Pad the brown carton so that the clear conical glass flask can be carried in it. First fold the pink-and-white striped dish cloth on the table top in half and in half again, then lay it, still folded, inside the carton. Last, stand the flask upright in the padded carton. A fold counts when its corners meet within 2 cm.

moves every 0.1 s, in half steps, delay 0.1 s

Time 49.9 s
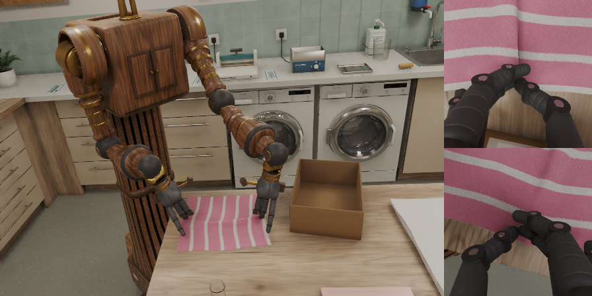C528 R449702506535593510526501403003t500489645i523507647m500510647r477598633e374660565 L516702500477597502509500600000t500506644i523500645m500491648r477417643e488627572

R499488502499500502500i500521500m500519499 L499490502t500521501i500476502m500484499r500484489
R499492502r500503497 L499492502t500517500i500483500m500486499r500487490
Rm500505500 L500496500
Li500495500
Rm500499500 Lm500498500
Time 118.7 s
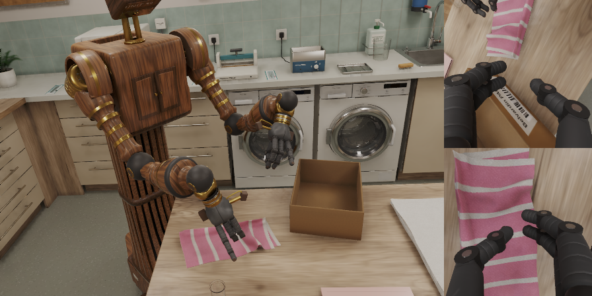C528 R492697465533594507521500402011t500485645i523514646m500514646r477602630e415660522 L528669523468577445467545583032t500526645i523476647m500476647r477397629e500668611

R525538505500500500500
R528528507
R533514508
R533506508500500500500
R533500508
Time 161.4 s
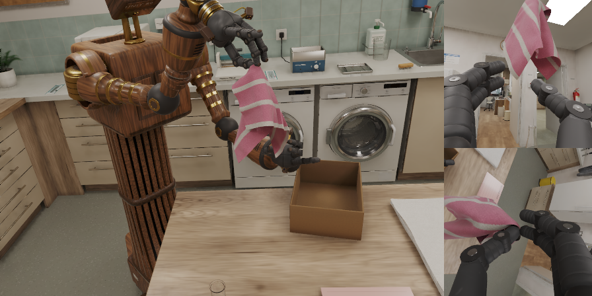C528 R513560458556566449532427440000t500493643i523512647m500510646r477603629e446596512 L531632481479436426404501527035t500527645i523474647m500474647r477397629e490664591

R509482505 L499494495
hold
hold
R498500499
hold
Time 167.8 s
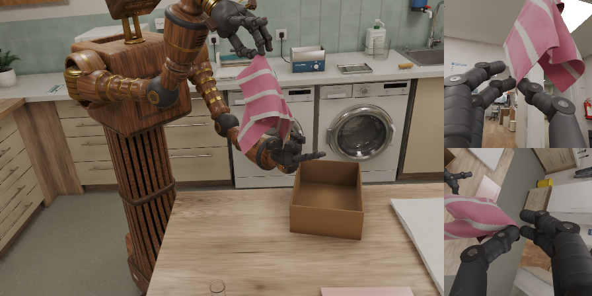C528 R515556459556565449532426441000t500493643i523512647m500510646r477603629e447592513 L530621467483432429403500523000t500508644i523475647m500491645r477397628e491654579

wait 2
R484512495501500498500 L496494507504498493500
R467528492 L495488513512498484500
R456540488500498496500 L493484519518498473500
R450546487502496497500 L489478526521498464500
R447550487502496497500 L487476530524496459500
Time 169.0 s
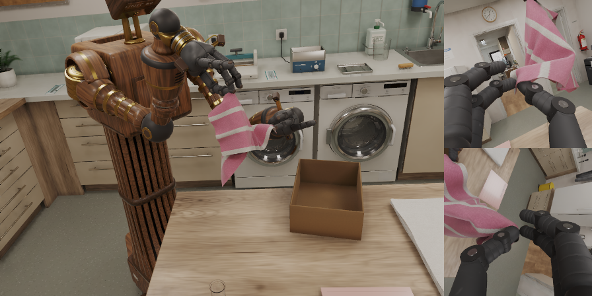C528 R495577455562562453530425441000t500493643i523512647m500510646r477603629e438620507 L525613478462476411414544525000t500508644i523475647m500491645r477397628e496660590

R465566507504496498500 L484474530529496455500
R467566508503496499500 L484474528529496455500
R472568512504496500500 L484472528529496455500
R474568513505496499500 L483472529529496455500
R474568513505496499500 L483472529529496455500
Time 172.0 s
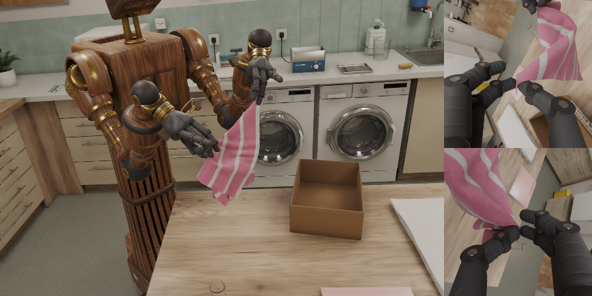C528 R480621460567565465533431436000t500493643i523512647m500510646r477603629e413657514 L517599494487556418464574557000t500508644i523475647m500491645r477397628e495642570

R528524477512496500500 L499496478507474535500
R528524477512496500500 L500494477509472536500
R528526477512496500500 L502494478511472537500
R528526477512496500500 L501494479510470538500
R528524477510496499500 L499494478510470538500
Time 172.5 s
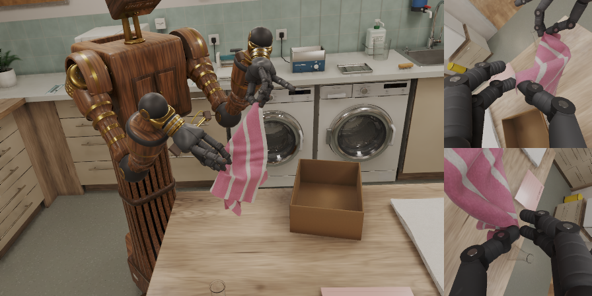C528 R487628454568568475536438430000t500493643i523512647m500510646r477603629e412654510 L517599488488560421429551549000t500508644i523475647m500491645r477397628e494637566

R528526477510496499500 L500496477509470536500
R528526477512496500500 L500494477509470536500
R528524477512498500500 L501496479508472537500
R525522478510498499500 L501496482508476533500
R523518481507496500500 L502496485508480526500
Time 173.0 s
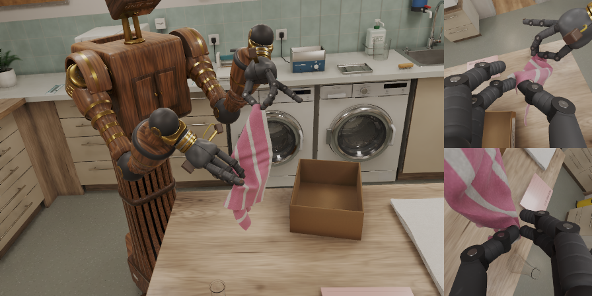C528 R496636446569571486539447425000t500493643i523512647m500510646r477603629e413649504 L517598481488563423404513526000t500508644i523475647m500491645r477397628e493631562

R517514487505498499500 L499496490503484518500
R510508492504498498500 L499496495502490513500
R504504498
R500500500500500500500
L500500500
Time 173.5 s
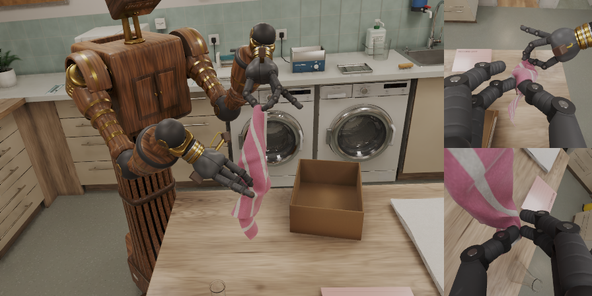C528 R500639444570571491540450424000t500493643i523512647m500510646r477603629e413647503 L517597478487564425401500516000t500508644i523475647m500491645r477397628e494629561

hold
hold
R497498501t500486502i500506500m500509501r500500499
R496496502t500475501i500514500m500520500
R496496502t500468500i500518500m500527500 L499498502
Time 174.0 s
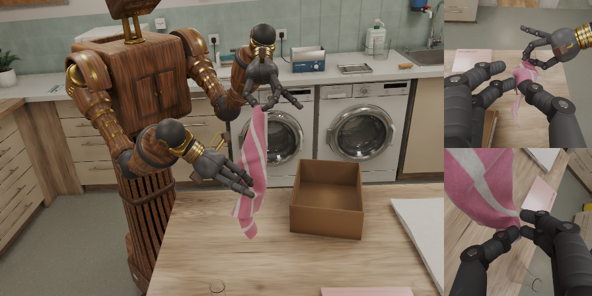C528 R499639444570571490540450423006t500488644i523514647m500512646r477602630e413647503 L517597478488564424401500516000t500508644i523475647m500491645r477397628e494629561

R495494501t500482500m500516500r500502498
R481488496t500493500m500506500r500502498
R466480491
R452474488503500499500
R442476491506502497500t500501500m500499500
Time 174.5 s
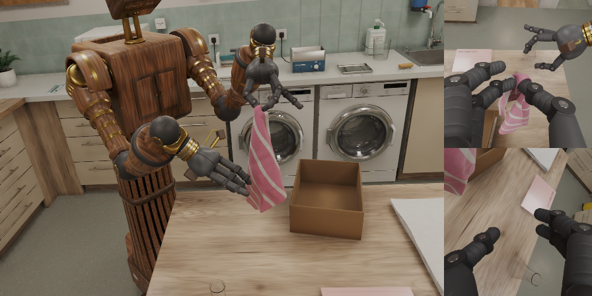C528 R494636443570571491540450423047t500467645i523530647m500531646r477599633e409647499 L517597478487564424401500516000t500508644i523475647m500491645r477397628e494629561

R440496504513504489500r500503498
R440520518522506483500
R444540532531506479500r500504496
R450554542537508473500
R455560545538510471500
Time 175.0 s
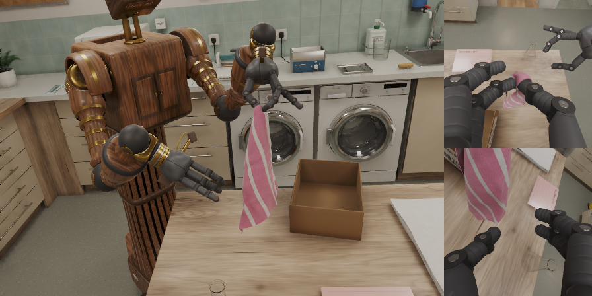C528 R478640447579561500529461413046t500467645i523530647m500531646r477601630e384658499 L517597478487564425401500516000t500508644i523475647m500491645r477397628e494629561

R455562545538510471500r500501499
R455562545538508471500
R456558544535508472500
R462552538530508476500
R470542531526506480500
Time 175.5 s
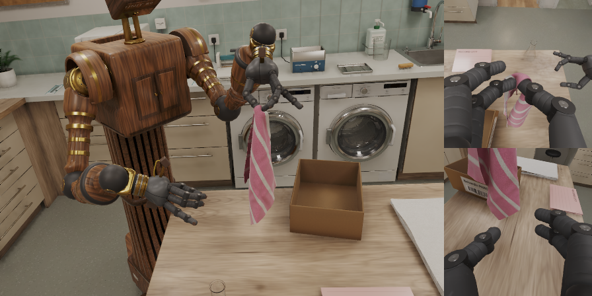C528 R466656460593536508513488402046t500467645i523530647m500531646r477603629e354668512 L517597478487564425401500516000t500508644i523475647m500491645r477397628e494629561

R480530523518504485500
R487520513512502491500
R494510506
hold
R500500500500500500500
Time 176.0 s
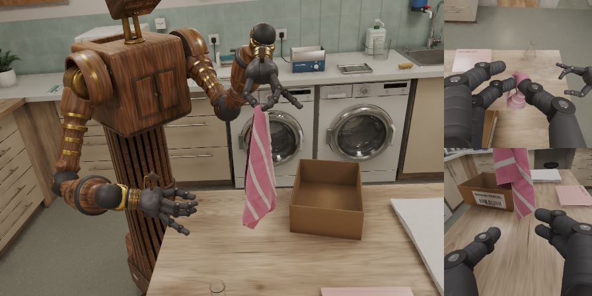C528 R462662464596526510510500401046t500467645i523530647m500531646r477603629e347669517 L517597478487564424401500516000t500508644i523475647m500491645r477397628e494629561

hold
R499498502
hold
hold
hold
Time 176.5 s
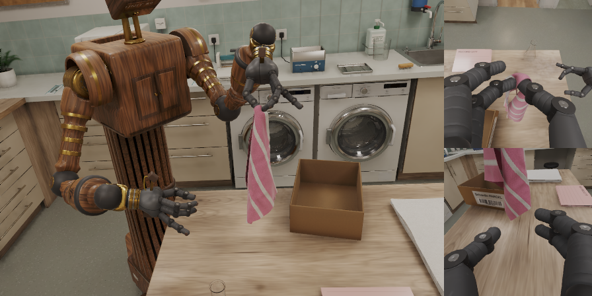C528 R462662464596526510510500401046t500467645i523530647m500531646r477603629e347669517 L517597478488564424401500516000t500508644i523475647m500491645r477397628e494629561

hold
hold
hold
hold
hold
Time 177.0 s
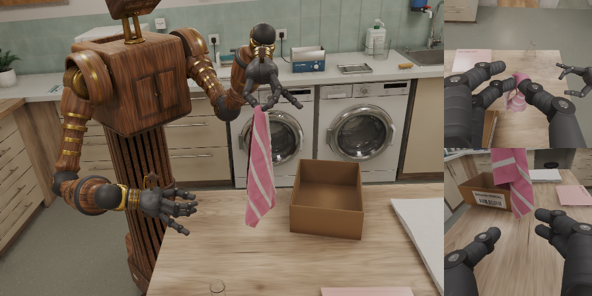C528 R462662464596526510510500401046t500467645i523530647m500531646r477603629e347669517 L517597478488564424401500516000t500508644i523475647m500491645r477397628e494629561

hold
hold
hold
hold
hold
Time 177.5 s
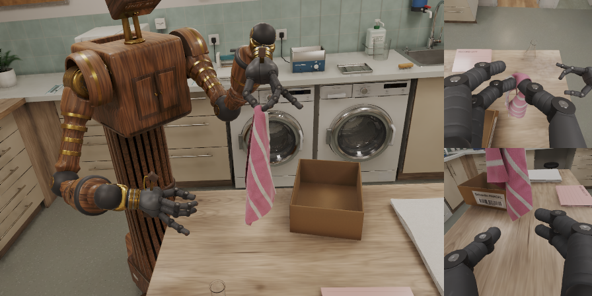C528 R462662464596526510510500401046t500467645i523530647m500531646r477603629e347668517 L517597478488564424401500516000t500508644i523475647m500491645r477397628e494629561

hold
hold
hold
hold
hold
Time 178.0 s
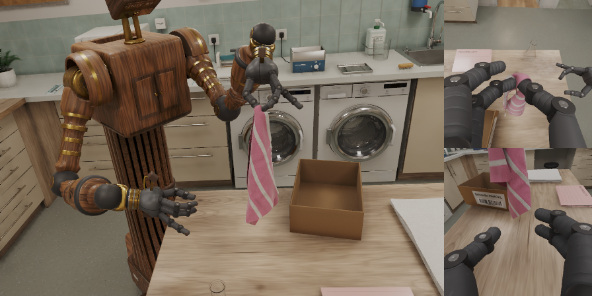C528 R462662464596526510510500401046t500467645i523530647m500531646r477603629e347668517 L517597478488564424401500516000t500508644i523475647m500491645r477397628e494629561

hold
hold
hold
hold
hold
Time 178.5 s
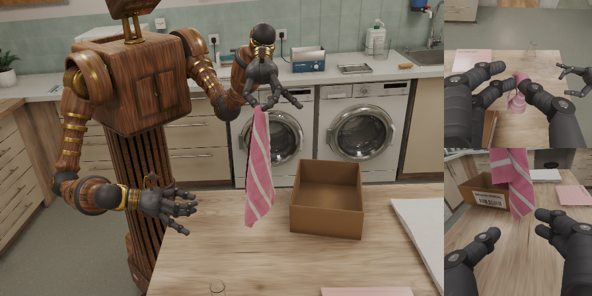C528 R462662464596526510510500401046t500467645i523530647m500531646r477603629e347669517 L517597478488564424401500516000t500508644i523475647m500491645r477397628e494629561

hold
hold
hold
hold
hold
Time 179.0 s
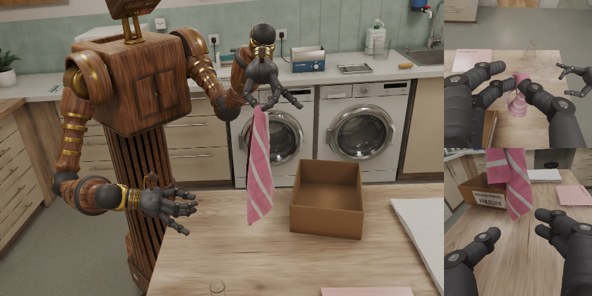C528 R462662464596526510510500401046t500467645i523530647m500531646r477603629e347669517 L517597478488564424401500516000t500508644i523475647m500491645r477397628e494629561

hold
hold
hold
hold
hold
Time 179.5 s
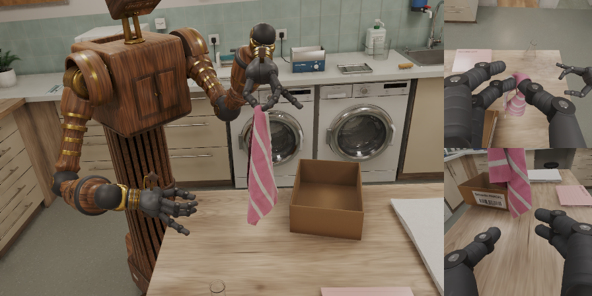C528 R462662464596526510510500401046t500467645i523530647m500531646r477603629e347669517 L517597478488564424401500516000t500508644i523475647m500491645r477397628e494629561

hold
hold
hold
hold
R501498498501496498500 L499500502498506496500
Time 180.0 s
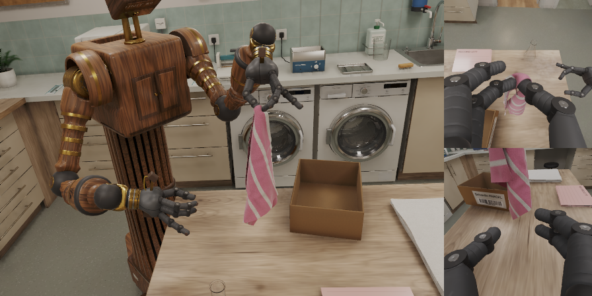C528 R462662464596526510510500401046t500467645i523530647m500531646r477603629e347669517 L517597478488564424401500516000t500508644i523475647m500491645r477397628e494629561

R502498497501494498500 L499500502494512490500
R502502492501490498500 L499500502492520486500
R502502492500488496500 L498500503491526481500
R503500490500484496500 L500500504486532476500
R504500489502482497500 L500498504485536475500
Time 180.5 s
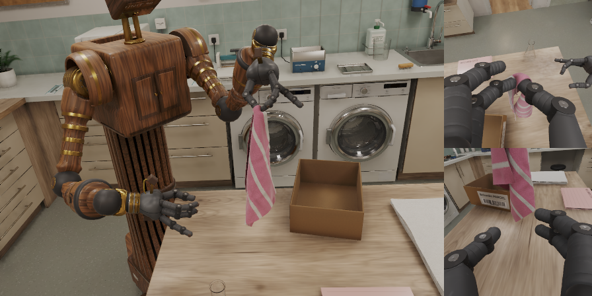C528 R462662463596524517517500401046t500467645i523530647m500531646r477603629e350668514 L517597479483562423405512530000t500508644i523475647m500491645r477397628e495630563

R506498485503480495500 L500498504485536475500
R506500485501478494500 L500500504486536473500
R506500485501478494500 L499502502486536473500
R505500487500480496500 L499500502485536475500
R504500489502482497500 L500498504485536475500
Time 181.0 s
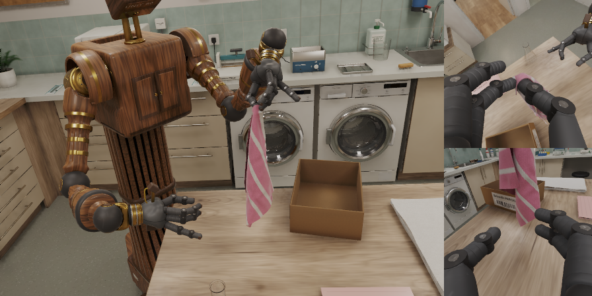C528 R464662459591518538538501408045t500467645i523530647m500531646r477603629e363665506 L516597479470556423431543558000t500508644i523475647m500491645r477397628e501631567

R503500490502484497500 L498498503485534475500
R504498493500488496500 L498498503487530478500
R503498495499490497500 L499498502491524483500
R500498496500492500500 L499498502494518487500
R499498497500496500500 L499500502496512491500
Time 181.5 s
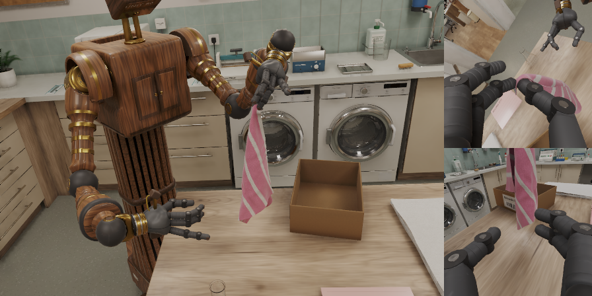C528 R465662457586514549550500413045t500467645i523530647m500531646r477603629e371661501 L516597480460554426460562567000t500508644i523475647m500491645r477397628e504629567

R500500500500498500500
hold
hold
hold
hold
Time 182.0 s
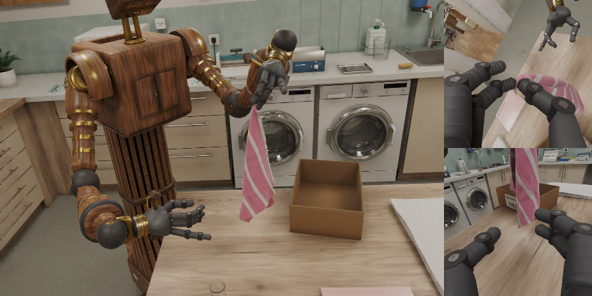C528 R465662457585514551551500414045t500467645i523530647m500531646r477603629e372661501 L516597480458554427464564568000t500508644i523475647m500491645r477397628e504629567

hold
L499498502498500499500
hold
hold
hold
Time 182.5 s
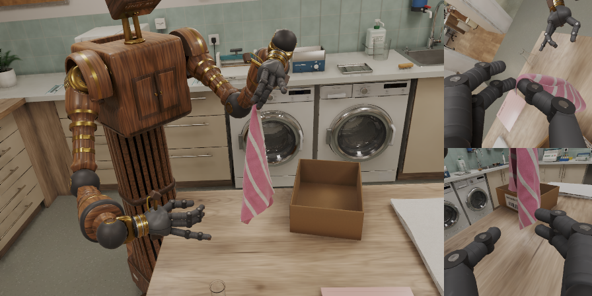C528 R465662457585514551551500414045t500467645i523530647m500531646r477603629e372661501 L516597480459554427464564568000t500508644i523475647m500491645r477397628e504629568

hold
hold
hold
hold
hold
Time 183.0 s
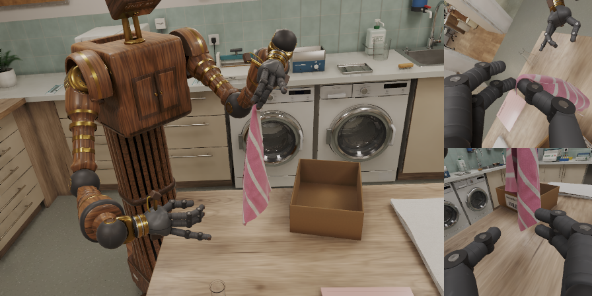C528 R465662457585514551551500414045t500467645i523530647m500531646r477603629e372661501 L516597480459554427464564568000t500508644i523475647m500491645r477397628e504629568

hold
hold
hold
hold
hold
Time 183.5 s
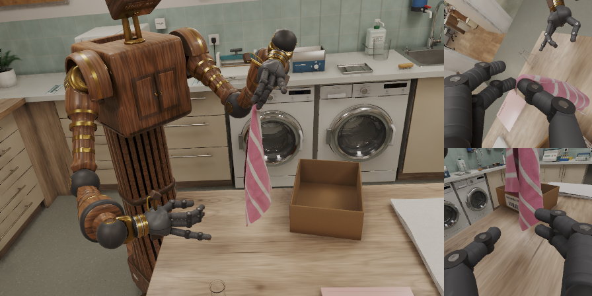C528 R465662457585514551551500414045t500467645i523530647m500531646r477603629e372661501 L516597480459554427464564568000t500508644i523475647m500491645r477397628e504629568

hold
hold
hold
hold
hold
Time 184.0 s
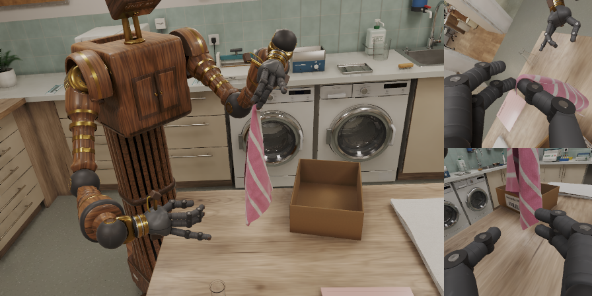C528 R465662457585514551551500414045t500467645i523530647m500531646r477603629e372661501 L516597480459554427464564568000t500508644i523475647m500491645r477397628e504629568

hold
R521498512504498493500t500494500i500507500m500506500
R543494525510496487500
R559494537512492484500
R568492542512492479500 L502500501
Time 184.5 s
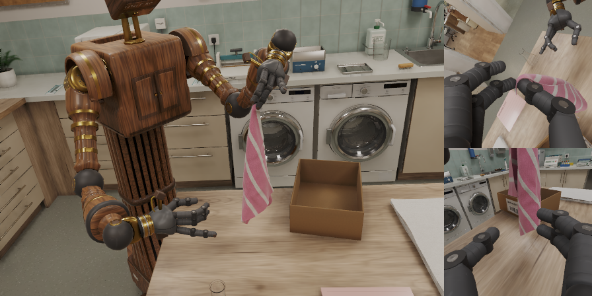C528 R470662459585508552552501415052t500464645i523535647m500534646r477603629e376662502 L516597480459554427464564568000t500508644i523475647m500491645r477397628e504629568

R571492544515492479500i500501500
R570492543514492480500
R559494542509494484500
R547494539506496490500
R535496535503498495500
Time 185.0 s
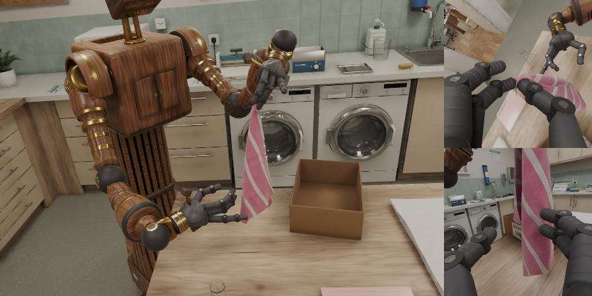C528 R490659472579485559559500420057t500462645i523537647m500536646r477603629e395662509 L516597480459554427464564568000t500508644i523475647m500491645r477397628e504629568

R527498530502500497500
R520500526
R516500524
R515498523
R516498521
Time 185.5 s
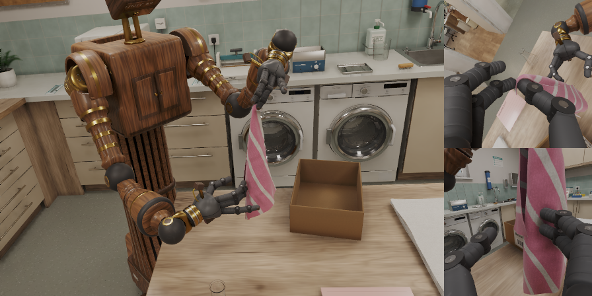C528 R496659479579482559560500420057t500462645i523537647m500536646r477603629e398664513 L516597480459554427464564568000t500508644i523475647m500491645r477397628e504629568

R509500512
R501500505
hold
hold
hold
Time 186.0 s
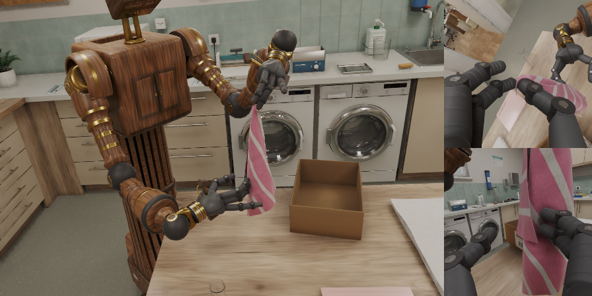C528 R498659482579482559560500420057t500462645i523537647m500536646r477603629e399665515 L516597480459554427464564568000t500508644i523475647m500491645r477397628e504629568

hold
hold
hold
hold
hold
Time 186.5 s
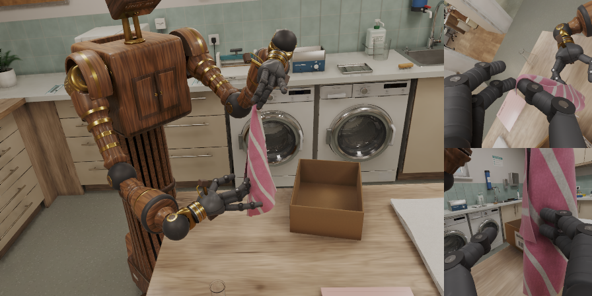C528 R498659482579482559560500420057t500462645i523537647m500536646r477603629e399665515 L516597480459554427464564568000t500508644i523475647m500491645r477397628e504629568

hold
hold
R506500506
R511502513
R511502516
R511502516
